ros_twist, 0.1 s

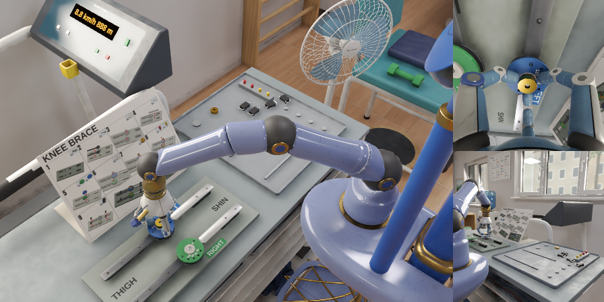R 489 436 53, -1 1 -100, 93 -36 -1, 35, tips 0 -26 132, 22 13 133, -23 12 132. Base. Camera -133 888 1138, 44 -53 -72, -76 -65 1

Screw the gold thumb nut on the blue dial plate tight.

twist: {linear: {x: 0.000, y: 0.000, z: 0.000}, angular: {x: 0.00, y: 0.00, z: 0.29}}
gripper: {position: 0.036}
thumb: {thumb_x: 0.000, thumb_y: 0.000, thumb_z: 0.000}
index: {index_x: 0.000, index_y: 0.000, index_z: 0.000}
middle: {middle_x: 0.000, middle_y: 0.000, middle_z: 0.000}
cmd_vel: {linear: {x: 0.000, y: 0.000}, angular: {z: 0.00}}
